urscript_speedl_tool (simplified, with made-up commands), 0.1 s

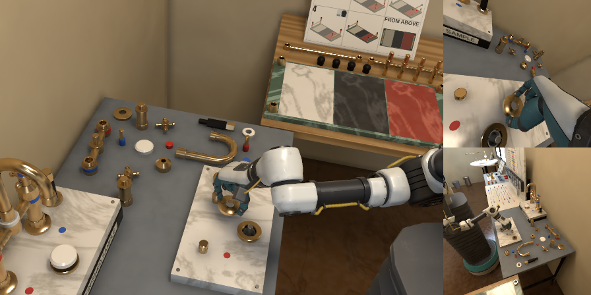R 90 856 723, -1 100 1, -72 -1 69, 33, tips 15 13 124, 15 76 125, 6 45 63, -11 42 56, -22 42 51. Base. Camera 938, 6 69 73, 100 -8 0

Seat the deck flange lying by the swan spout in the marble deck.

speedl(in_tool([0.123, -0.018, -0.019, -0.06, 0.06, -0.32]), a=5)
rq_move(209)
set_thumb([0.000, 0.000, 0.000])
set_index([0.000, 0.000, 0.000])
set_middle([0.000, 0.000, 0.000])
set_ring([0.000, 0.000, 0.000])
set_little([0.000, 0.000, 0.000])
set_base([0.000, 0.000, 0.00])
